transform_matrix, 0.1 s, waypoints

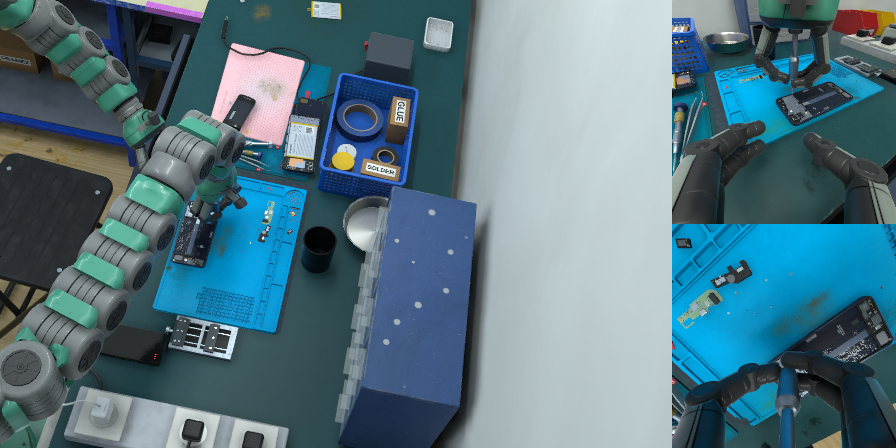R 673 166 39, 0 -1 -100, -86 -50 1, 0, tips 0 -11 130, 12 5 130, -12 8 131. L 611 279 51, 47 -72 -52, -84 -54 0, 40, tips 0 29 145, 12 -28 146, -12 -28 147. Camera 455 -762 1531, 26 48 -84, 95 -29 13
right matrix: 0.503 -0.864 -0.005 0.673 -0.864 -0.503 -0.007 0.166 0.004 0.008 -1.000 0.039; gripper: 0.000; thumb: 0.000 -0.011 0.130; index: 0.012 0.005 0.130; middle: -0.012 0.008 0.131
left matrix: 0.277 -0.840 0.466 0.611 -0.435 -0.542 -0.719 0.279 0.857 -0.004 -0.515 0.051; gripper: 0.040; thumb: 0.000 0.029 0.145; index: 0.012 -0.028 0.146; middle: -0.012 -0.028 0.147

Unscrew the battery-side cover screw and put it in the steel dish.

right matrix: 0.542 -0.840 -0.006 0.673 -0.840 -0.542 -0.004 0.166 -0.001 0.007 -1.000 0.037; thumb: 0.000 -0.008 0.128; index: 0.012 0.004 0.130; middle: -0.012 0.005 0.129
left matrix: 0.277 -0.840 0.466 0.611 -0.434 -0.542 -0.719 0.279 0.857 -0.004 -0.515 0.052
